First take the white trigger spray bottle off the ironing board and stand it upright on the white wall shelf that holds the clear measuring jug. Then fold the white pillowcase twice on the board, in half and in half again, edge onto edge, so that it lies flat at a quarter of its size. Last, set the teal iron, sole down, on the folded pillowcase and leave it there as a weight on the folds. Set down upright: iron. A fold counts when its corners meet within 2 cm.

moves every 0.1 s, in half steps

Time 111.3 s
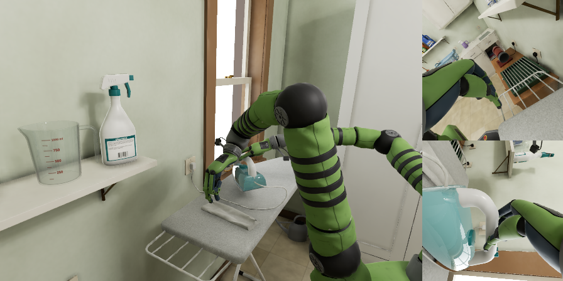C516 R540604539444558559421481442025t514519648i525559644m506560645e684572501 L505605442493599488562514578009t517477647i515438644m506466584e547520381

R468488404502460502500e483594535
R468488404502460502500e474588528
R466490404502460502500e465582522
R469488406502460500500t500525498e456568513
R467490406500460500500e453562508
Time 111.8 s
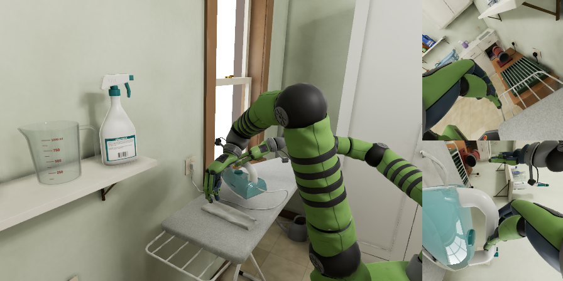C516 R533604520430557543438482423025t514519648i525559644m506560645e680588507 L505605442493599488562514578009t517477647i515438644m506466584e548520381

R467490406502460500500
R466492404502460502500
R467492406502460502500
R470498412500464500500
R471504420500470500500t501525499i495478490
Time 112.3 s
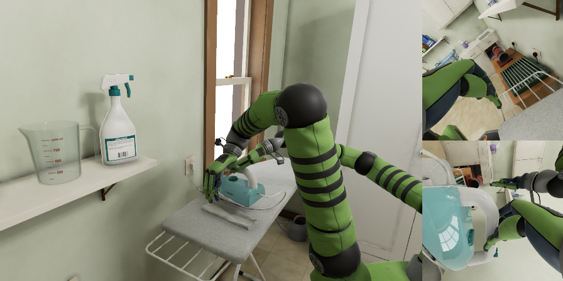C516 R525604502421557524460482410026t515519648i525559645m506560645e670597507 L505605441493599488562514578009t517477647i515438644m506466584e547520381

R477514431500478500500
R480524440502486500500
R486528454
R490528463
R496516474
